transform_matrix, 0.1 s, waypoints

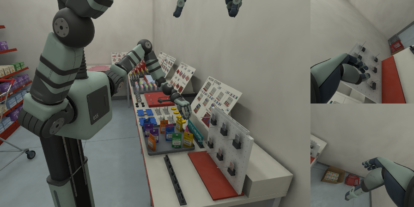R 526 -211 1554, 0 0 -100, 100 0 0, 81, tips 13 -10 103, 18 89 104, 3 89 105, -11 90 102. L 454 306 1076, 34 -26 -90, -76 50 -42, 7, tips 13 -29 104, 20 -49 106, 5 -49 105, -9 -34 55. Base. Camera 545 -596 1523, -26 89 -38, 96 28 0
right matrix: 0.000 1.000 -0.003 0.526 1.000 0.000 0.000 -0.211 0.000 -0.003 -1.000 1.554; gripper: 0.081; thumb: 0.013 -0.010 0.103; index: 0.018 0.089 0.104; middle: 0.003 0.089 0.105; ring: -0.011 0.090 0.102
left matrix: -0.559 -0.758 0.335 0.454 -0.828 0.495 -0.263 0.306 0.033 -0.425 -0.905 1.076; gripper: 0.007; thumb: 0.013 -0.029 0.104; index: 0.020 -0.049 0.106; middle: 0.005 -0.049 0.105; ring: -0.009 -0.034 0.055
base: 0.000 0.000 0.000

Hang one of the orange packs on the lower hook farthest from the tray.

right matrix: 0.000 1.000 -0.001 0.525 1.000 0.000 0.000 -0.210 0.000 -0.001 -1.000 1.554
left matrix: -0.949 -0.315 0.004 0.378 -0.300 0.898 -0.323 0.307 0.098 -0.307 -0.946 1.032; thumb: 0.013 -0.030 0.104; middle: 0.006 -0.049 0.105
